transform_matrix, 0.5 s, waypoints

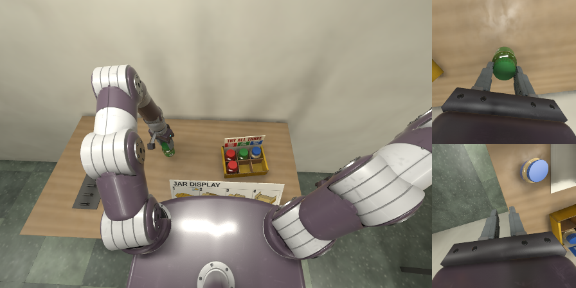R 207 -412 160, 0 0 -100, 16 99 0, 24. L 449 254 143, 1 0 -100, 37 93 1, 45. Base. Camera 10 1 906, 51 1 -86, 3 -100 0
right matrix: -0.987 0.158 0.000 0.207 0.158 0.987 0.000 -0.412 0.000 0.000 -1.000 0.160; gripper: 0.024
left matrix: -0.928 0.372 0.011 0.449 0.372 0.928 0.001 0.254 -0.010 0.005 -1.000 0.143; gripper: 0.045
base: 0.000 0.000 0.000

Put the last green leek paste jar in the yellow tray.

left matrix: -0.571 0.821 0.008 0.412 0.821 0.571 -0.003 0.178 -0.007 0.005 -1.000 0.175; gripper: 0.040
